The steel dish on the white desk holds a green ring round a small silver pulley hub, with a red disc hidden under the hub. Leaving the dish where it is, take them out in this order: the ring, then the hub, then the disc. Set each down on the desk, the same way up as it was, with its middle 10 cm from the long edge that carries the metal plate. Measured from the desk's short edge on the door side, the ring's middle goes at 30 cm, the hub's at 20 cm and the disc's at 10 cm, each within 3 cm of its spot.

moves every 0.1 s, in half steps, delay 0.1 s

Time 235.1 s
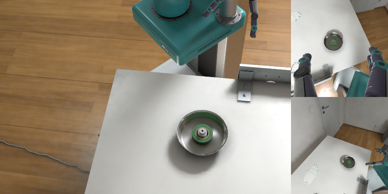C557 R539705438459575448412484545106t500437622i510562623m490562623e518673515

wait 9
R499502498
R497516489500494500500
R495536475501486502500
R489558459501476504500
R486576448499470504500t500504500i500496500m500496500
R485584445499466502500t500512500i500488500m500488500
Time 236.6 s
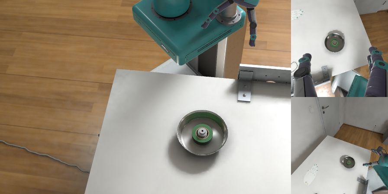C557 R538712433463574445409482537106t500437622i510562623m490562623e517673514

R485586447500464500500t500512500i500489500m500489500
R481588451498464499500t500510499i500490499m500490499
R480588454496462499500t500507499i500497499m500497499
R480586456497462497500i500496500m500496500
R479586458499462496500t500498501i500497500m500497500
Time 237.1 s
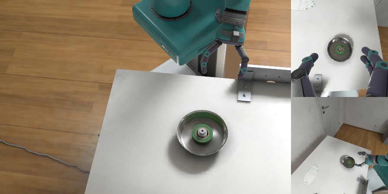C557 R534734419480573435402481508082t500452622i510548623m490548623e514673511

R476586461500462494500t500509502i500487501m500487501
R475584465498462493500t500502500i500498500m500498500
R474582469497462491500t500510500i500492500m500492500
R475580474498460491500t500497499i500504500m500504500
R473576477499462489500
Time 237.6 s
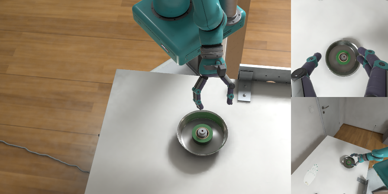C557 R529756410506573432404485476069t500457623i510541624m490541624e511677500

R474572482497462489500
R473568486497464489500
R476562491497468489500
R481548494498476491500
R487532496498484493500
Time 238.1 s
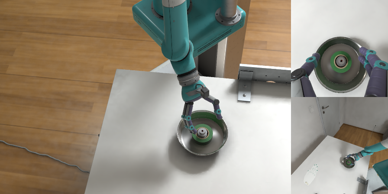C557 R523774405533570437415493447076t500454622i510544624m490544624e503685485

R492516498497490495500
hold
R500500500500500500500
hold
R500500500
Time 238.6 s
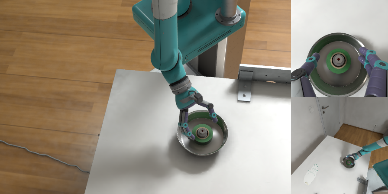C557 R521778405541568439420495441076t500454622i510544624m490544624e500689481

R498502501
R499510502
R501522502
R501538502
R499546502t500505497i500497498m500497498
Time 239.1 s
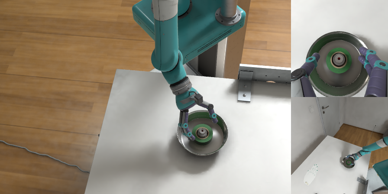C557 R521780405541568439420495441076t500454622i510544624m490544624e500690480

R499540502t500510492i500490489m500490489
R500526500t500512487i500488487m500488487
R500512500t500511489i500491490m500491490
R500504500t500505498i500502503m500501503
Rt500504504i500502506m500498506
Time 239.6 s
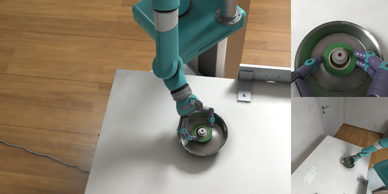C557 R521789405541568439420495441054t500465612i510532612m490535612e500695476

R502500501t500505504i500498505m500493504
R502502499m500491501
R502502499t500506499i500495499m500490498
R502494499t500507498i500496498m500490497
R502482499500498500500
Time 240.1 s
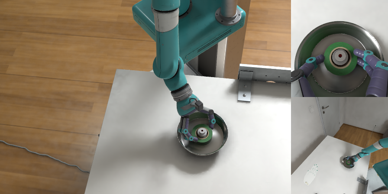C557 R522789405540568439420495441053t500466616i510532617m490536618e500695476

R500460500i500498499m500491498
R498444501
R500448500t500507498
R500466500
R500482500
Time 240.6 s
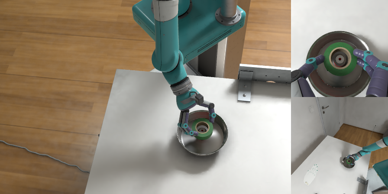C557 R522779405541568439420495440053t500466615i510531616m490535617e500689481

hold
hold
hold
R498500512
R498500527
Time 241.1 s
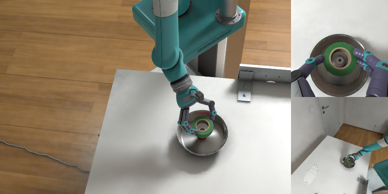C557 R522777405541568439420495440053t500466614i510531616m490535617e500688482

R496500553
R496500576500498500500
R494500594500496500500
R494504603
R493522600502496499500
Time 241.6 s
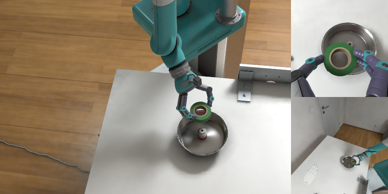C557 R521777423542568439421494439053t500466614i510531616m490535617e499681491

R494542588
R496558553
R499562523500498500500
R500552506
R499534502t500505499m500493498
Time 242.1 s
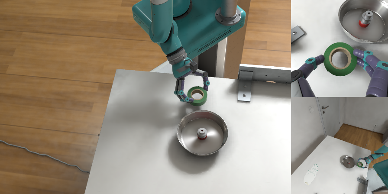C557 R520787437543568441422495438053t500466614i510531616m490535617e497685486

R499518502t500502500i500499500m500498500
R500508500t500499501i500501501m500501501
Rt500499502i500502503m500502503
R500498500t500497505i500503505m500503505
R500496500t500496505i500502505m500503505
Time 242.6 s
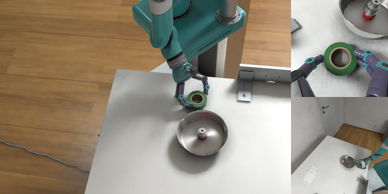C557 R520792438543568441422495437056t500465615i510532617m490538618e496689482

R500494500t500497504i500504505
hold
R500498500i500503502m500499500
Ri500500501
Ri500499500
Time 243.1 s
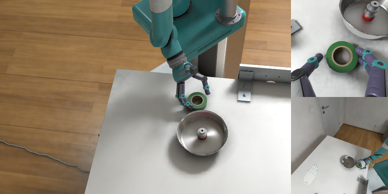C557 R520791438543568441422495438064t500460621i510537624m490541622e497688483

Ri500498499
R500496500
R500486500t500500501i500500499
R500472500t500500497i500502494m500497494
R500450492499498502500t500506492i500495486m500490487
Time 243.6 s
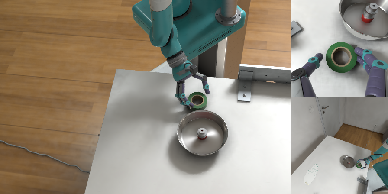C557 R520789438543568441422495438063t500461621i510535623m490540622e497687484

R503436476499498504500t500509487i500494487m500490488
R505446447496496505500t500508490i500494492m500497494
R508468419494494507500t500505494i500498497m500497497
R507488402493494508500t500501502i500501499m500500499
R509498400493494508500t500497506i500498499m500496499
